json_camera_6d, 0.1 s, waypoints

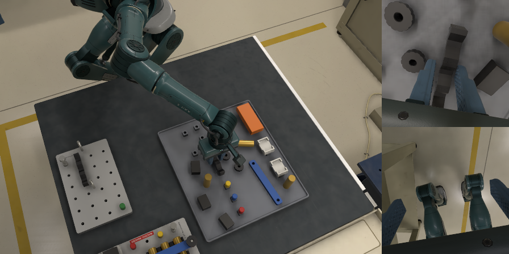R -634 -373 1122, -4 50 86, -63 -68 37, 110. L 76 99 1107, -4 50 86, -91 34 -24, 26. Base. Camera 1034, 4 -50 -86
{"right": {"position": [-0.634, -0.373, 1.122], "rotation": [-0.772, 0.531, -0.349, -0.634, -0.681, 0.367], "gripper": 0.110}, "left": {"position": [0.076, 0.099, 1.107], "rotation": [0.411, 0.796, -0.445, -0.911, 0.335, -0.241], "gripper": 0.026}, "base": [0.000, 0.000, 0.000]}

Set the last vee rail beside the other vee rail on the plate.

{"right": {"position": [-0.634, -0.374, 1.122], "rotation": [-0.772, 0.531, -0.349, -0.634, -0.681, 0.367], "gripper": 0.110}, "left": {"position": [0.076, 0.099, 1.107], "rotation": [0.401, 0.796, -0.453, -0.915, 0.327, -0.235], "gripper": 0.000}, "base": [0.000, 0.000, 0.000]}
